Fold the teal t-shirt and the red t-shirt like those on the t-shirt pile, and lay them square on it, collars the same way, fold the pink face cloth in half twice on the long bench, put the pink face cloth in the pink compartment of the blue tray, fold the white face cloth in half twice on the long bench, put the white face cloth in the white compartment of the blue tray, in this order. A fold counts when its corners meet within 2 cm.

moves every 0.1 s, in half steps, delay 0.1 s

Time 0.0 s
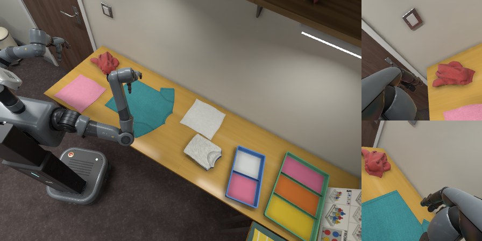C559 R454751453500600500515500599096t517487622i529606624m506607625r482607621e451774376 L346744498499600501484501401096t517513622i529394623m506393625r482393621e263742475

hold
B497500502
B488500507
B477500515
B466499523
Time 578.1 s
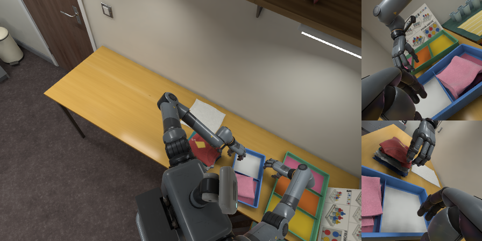C559 R672798339492599511439486578052t517512624i526579625m506582624r484585621e628735261 L617791358514599496407514535036t517480623i526427624m506427624r485427621e508723403

L510506481501514504500
L516510475503518508500t500501500i500498500m500498500r500498500
L521512469505522509500r500499500
L524512466505528509500t500502500i500498500m500498500r500498500
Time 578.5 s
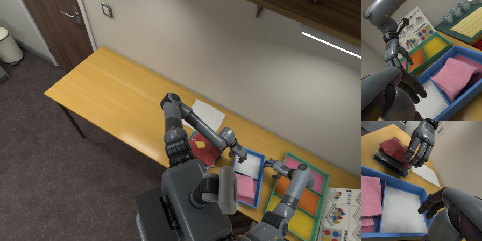C559 R672798339492599511439486578060t517509623i527585625m506585625r484585621e628735261 L619792354510599496411511543037t517480623i526426625m506426624r485425621e513724404

L526512461506530511500
L527514458506532511500t500503500i500498500m500498500r500498500
L527514458508534510500
L528514460509534507500t500502500i500498500m500498500r500498500
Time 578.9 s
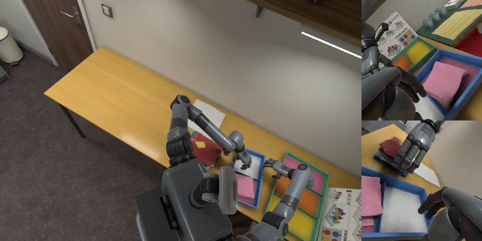C559 R672798339492599511439486578060t517509623i527585625m506585625r484585621e628735261 L624796346502600499422502562042t517482623i526424625m506424624r485424621e527727403

L526516461509532507500
L524518461509532507500t500502500i500498500m500498500r500498500
L522516462509532507500m500499500
L523516464509530507500m500499500
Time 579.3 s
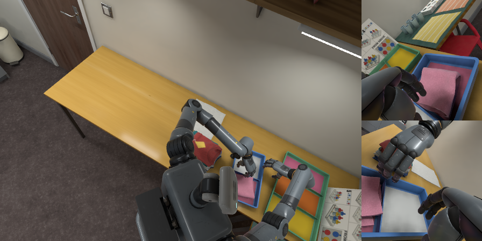C559 R672798339492599511439486578060t517509623i527585625m506585625r484585621e628735261 L629799338496600506440493580046t516484623i526422625m506422625r485422621e542731400

L521518471508528505500i500499500
L519520476508526504500
L515522482507522502500
L510520488507518502500
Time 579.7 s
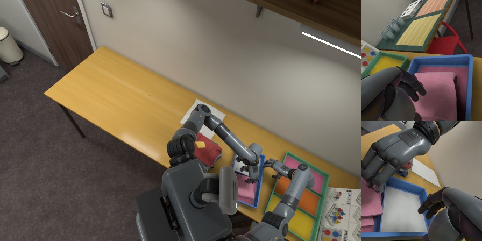C559 R672798339492599511439486578060t517509623i527585625m506585625r484585621e628735261 L633804332494599513459485590048t516485623i526421625m506421625r485421621e555733394

L507522491505514502500
L506522493504514501500
L503524497504512501500
L504526499504512501500
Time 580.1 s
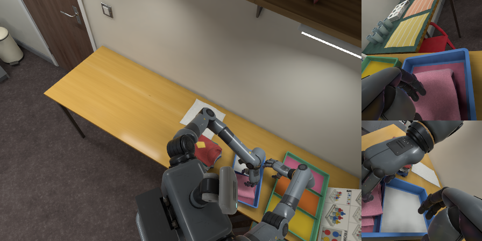C559 R672798339492599511439486578060t517509623i527585625m506585625r484585621e628735261 L635808330495598518470481594048t516485623i526421624m506421625r485421621e560735390

L502522499503510501500
L501516497503508501500
L503510497
L504506494502504499500
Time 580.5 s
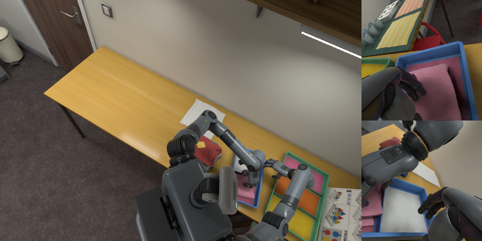C559 R672798339492599511439486578060t517509623i527585625m506585625r484585621e628735261 L636813330495598521478478595048t516485623i526421624m506421625r485421621e563736387

L502502495
L502500493
L500500489
L499500485
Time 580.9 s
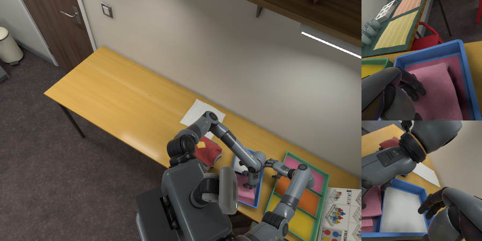C559 R672798339492599511439486578060t517509623i527585625m506585625r484585621e628735261 L636814329496597522479478595048t516485623i526421624m506421625r485421621e564737386

L497500486
L498500488
L497500491
hold
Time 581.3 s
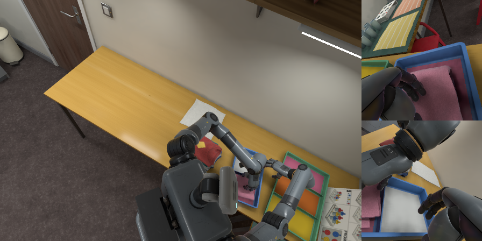C559 R672798339492599511439486578060t517509623i527585625m506585625r484585621e628735261 L636814326496597522479478595048t516485623i526421624m506421625r485421621e565737385

hold
L500498500
L499500498t500501500i500499500m500499500r500499500
L499500498497502499500t500502500i500498500m500498500r500498500
L501500496496504499500
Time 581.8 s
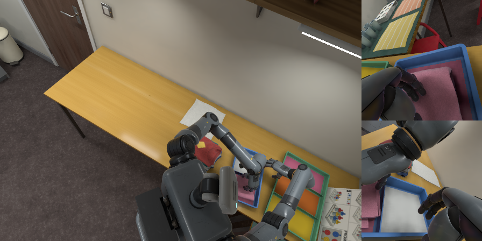C559 R672798339492599511439486578060t517509623i527585625m506585625r484585621e628735261 L636814325496597522479478595048t516485623i527421624m506421625r485421621e565737385

L500500494496506499500t500503500i500498500m500498500r500498500e503496501
L498502494495506498500
L499502498493506498500i500498500m500498500r500498500
L499502503491504499500
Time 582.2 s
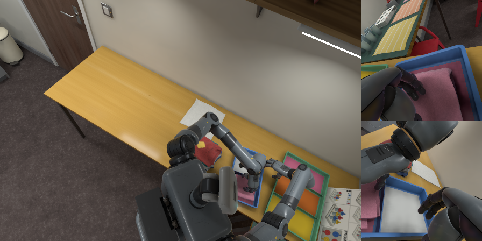C559 R672798339492599511439486578060t517509623i527585625m506585625r484585621e628736261 L636814324498598519482481597053t516488623i527419624m506419625r484418621e565737386

L499502504491504499500t501501500
L499504504489506498500m500499500r500499500
L502504506487506498500t500501500i500499500m500499500
L502504506487504498500t500501500
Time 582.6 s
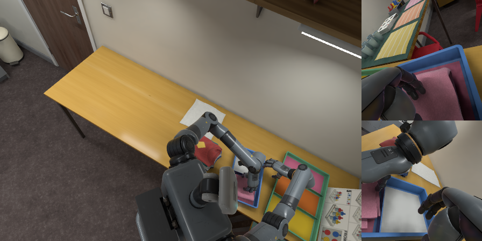C559 R672798339492599511439486578060t517509623i527585625m506585625r484585621e628735261 L636815324499599512486488598055t517489623i527417624m506417624r484417621e563738386

L501504504487502498500
L499506504484500497500
L498506505482500498500
L498506505482500498500
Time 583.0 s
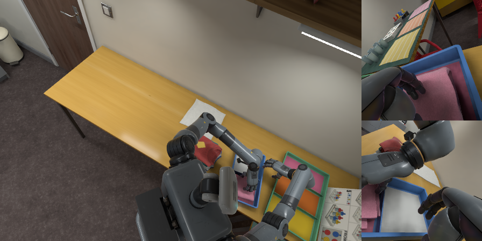C559 R672798339492599511439486578060t517509623i527585625m506585625r484585621e628735261 L636816325501600501488499599056t517490623i527417624m506417624r484417621e561741387

L499506504482500498500
L499506504484500497500
L499506503485500499500
L499506503489500500500
